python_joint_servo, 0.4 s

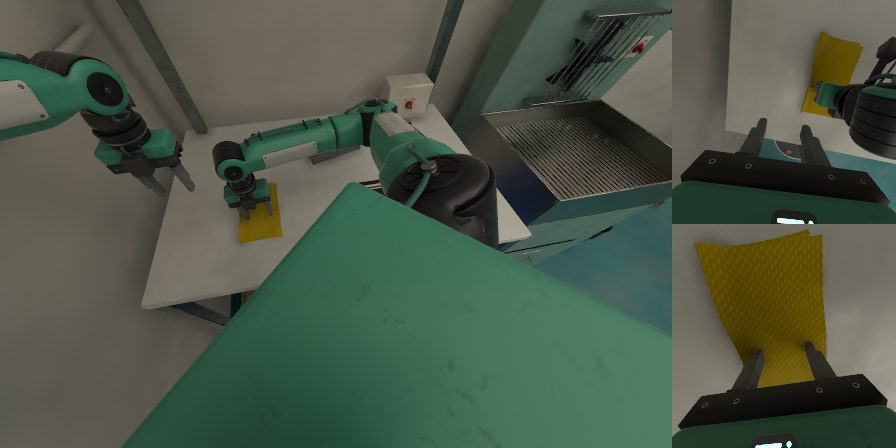R joints 58 52 -72 112 69 -91 100, 513 -256 15, -1 -1 -100, -68 -74 2, 60. L joints 114 -4 -113 78 120 -73 31, 563 -134 216, 0 0 -100, -67 -74 0, 50. Torso joints 657. Camera 94 -60 584, 30 -44 -85, -83 -56 0
right.servo_j([1.014, 0.905, -1.262, 1.957, 1.210, -1.583, 1.742])
right.gripper.move(0.060)
left.servo_j([1.998, -0.073, -1.974, 1.364, 2.096, -1.273, 0.535])
left.gripper.move(0.050)
torso.move(0.657)

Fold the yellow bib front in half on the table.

right.servo_j([1.003, 0.933, -1.259, 1.979, 1.211, -1.571, 1.737])
right.gripper.move(0.078)
